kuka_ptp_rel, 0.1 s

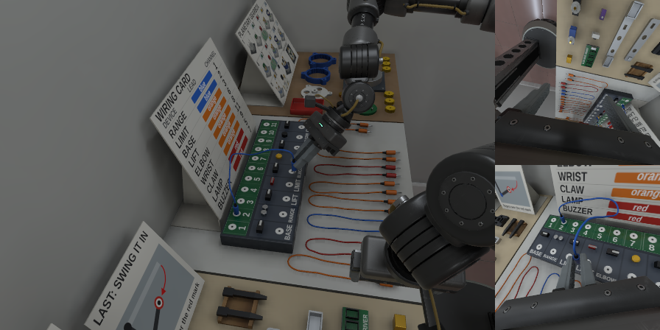R joints 95 16 -112 112 -44 -42 -36, 573 -7 118, 61 37 -70, 51 -86 0, 12. L joints 139 76 -125 123 -76 34 51, 379 393 244, 0 -42 -91, 100 0 0, 100. Torso joints 710. Base. Camera 469 762 739, 23 -75 -63, -97 -23 -8

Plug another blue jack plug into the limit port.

R: PTP_REL {A1 -1.46, A2 0.34, A3 -0.51, A4 -1.18, A5 2.32, A6 -0.42, A7 -2.64}
R: GRIP(0.0)
L: PTP_REL {A1 0.02, A2 0.08, A3 -0.02, A4 -0.01, A5 -0.05, A6 -0.01, A7 -0.08}
